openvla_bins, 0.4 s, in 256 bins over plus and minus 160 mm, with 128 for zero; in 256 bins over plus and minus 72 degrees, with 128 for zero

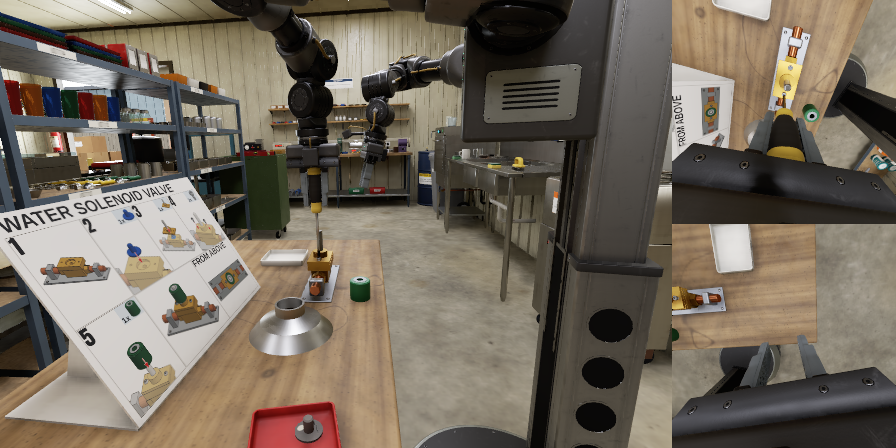R 86 -124 1085, -21 95 21, -6 -23 97, 38. L -44 -52 782, 4 98 21, 99 -2 -10, 29. Camera 336, -3 -97 -23

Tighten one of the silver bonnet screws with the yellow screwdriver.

128 128 128 128 128 128 87 128 134 130 129 147 133 1
